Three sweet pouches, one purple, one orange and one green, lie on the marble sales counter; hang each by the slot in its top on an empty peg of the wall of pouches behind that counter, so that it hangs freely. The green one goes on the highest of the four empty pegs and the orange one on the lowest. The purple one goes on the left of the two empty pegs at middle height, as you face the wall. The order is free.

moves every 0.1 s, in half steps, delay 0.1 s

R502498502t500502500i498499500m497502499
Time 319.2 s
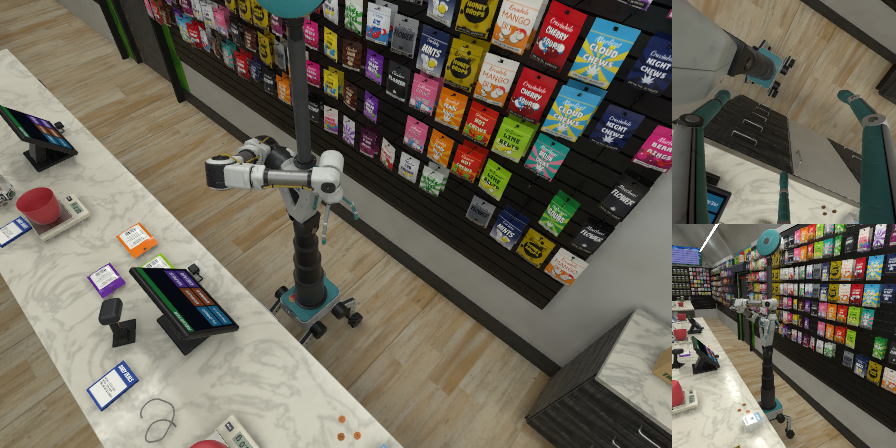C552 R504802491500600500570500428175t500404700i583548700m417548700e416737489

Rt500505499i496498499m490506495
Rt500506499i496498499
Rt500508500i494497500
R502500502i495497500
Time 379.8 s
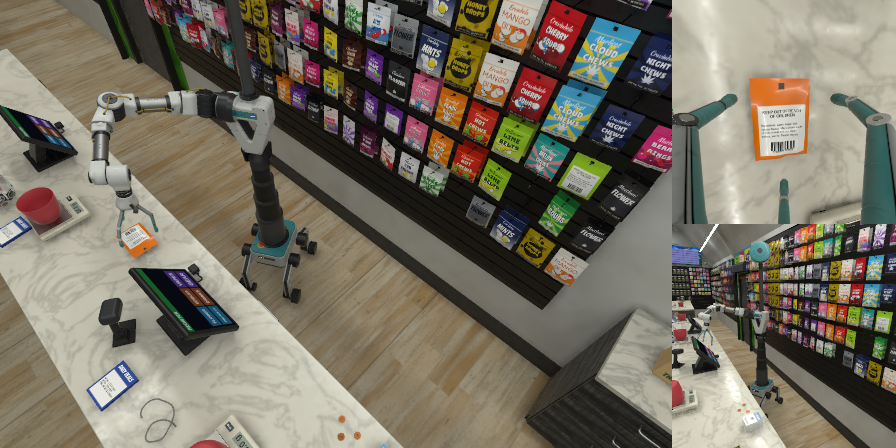C552 R293853515490597480405485474173t500415700i574542699m406554695e273763612

hold
hold
R497514496513500492500
R494530491523500484500
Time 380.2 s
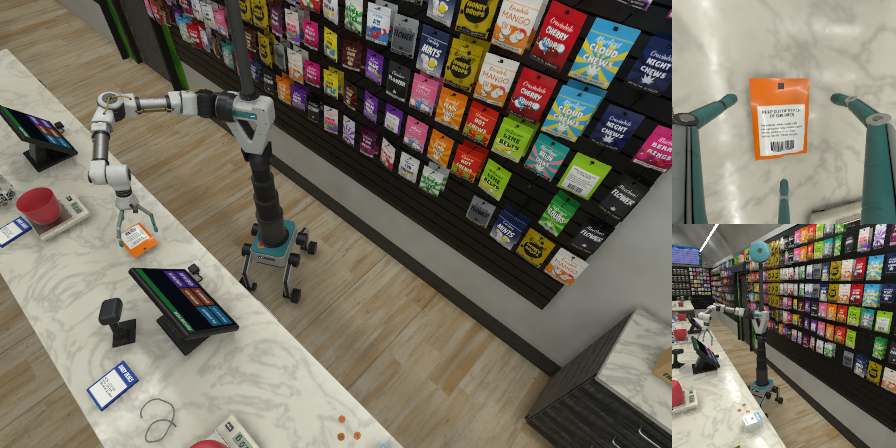C552 R293853515491598481404486474173t500415700i574542699m406554695e274763612

R492548487531498478500
R494556487527498481500
R497552494516498487500
R500542502507500495500
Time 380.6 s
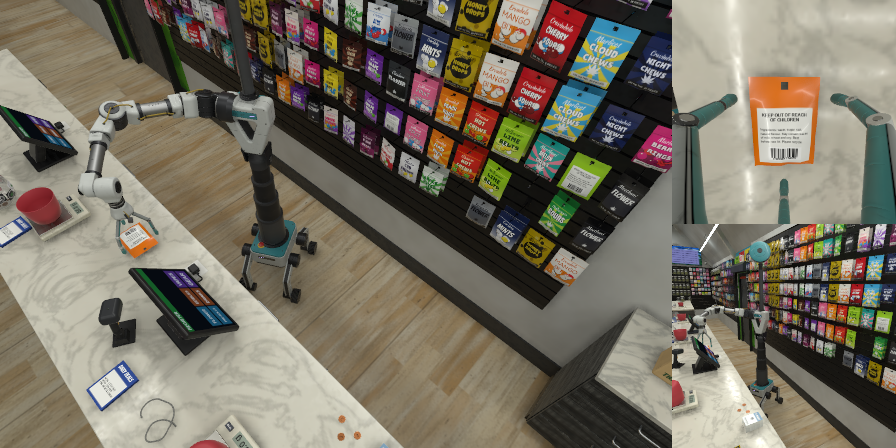C552 R292862513502600497404501472173t500415700i574542699m406554695e277769602

R503524504
hold
hold
hold
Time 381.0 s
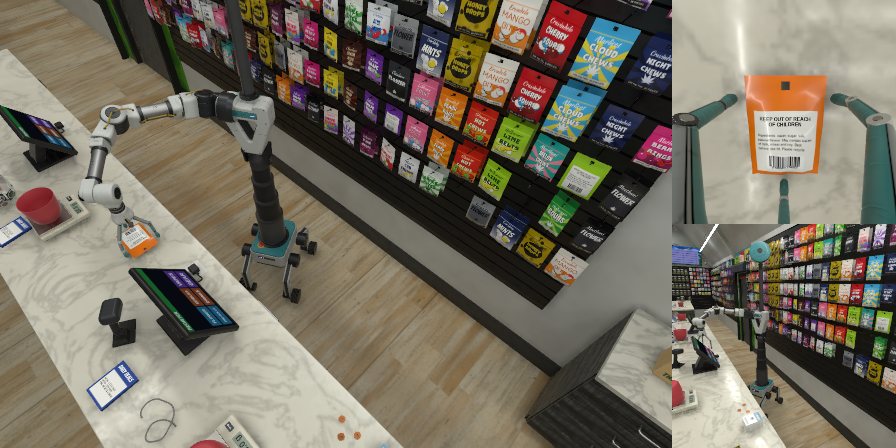C552 R292866514503600498404502472173t500415700i574542699m406554695e277771601

hold
Rt500508502i493496502m506496503
Rm507496504
Rt500508501i493496501m507496503
Rt500508501i493496501m507496503
Rt500508501i493496501m507496503
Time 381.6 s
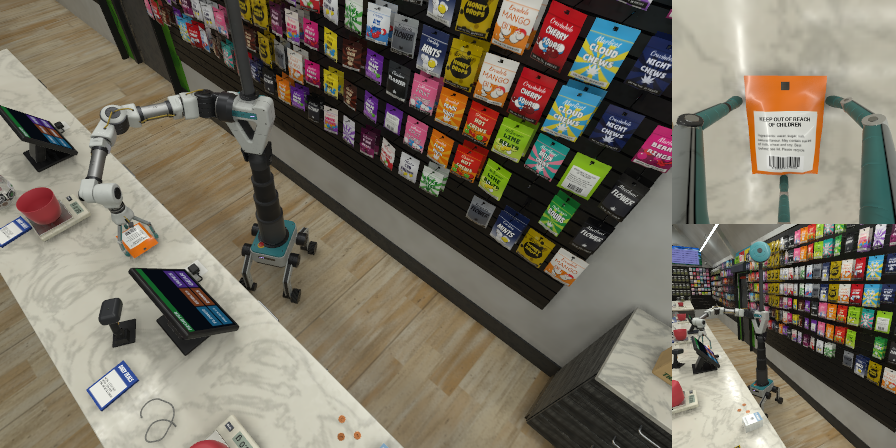C552 R292866514503600498404502472154t500425701i566538701m414550698e277771601

Rt500508501i493496501m507496503
Rt500508501i493496501m507496503
R504498501i493496501
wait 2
Rt500504500
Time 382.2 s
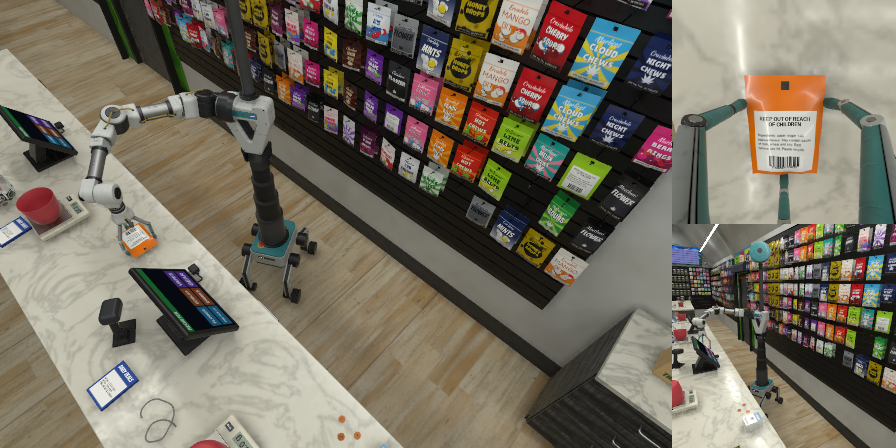C552 R292865514503600498404502472145t500431702i563536702m418548700e277771601

R502494502
R501478504
R501452508e497482509
R509420515498500498500e494466521
R521394527495502497500m502499501
R548380542491504494500i496496501
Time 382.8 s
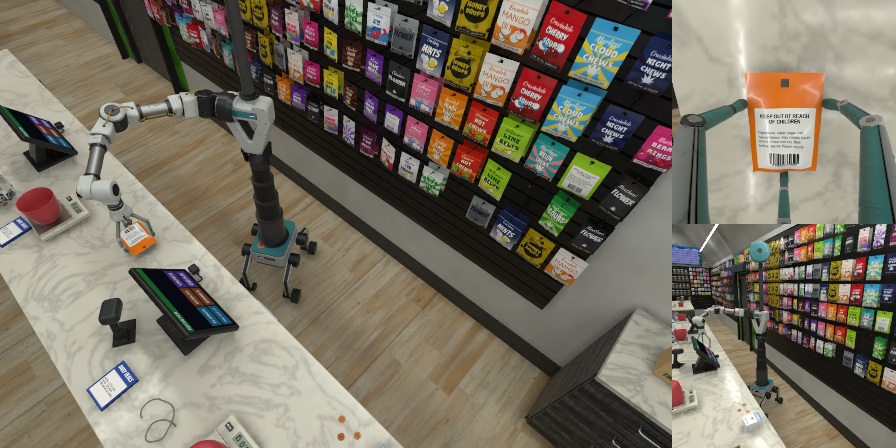C552 R292857515503600497404502472141t500432702i561536702m420546701e276766605

R571378556486506492500
R596390570482508489500i497496500
R614404577479508487500
R628422578477510486500e473492586
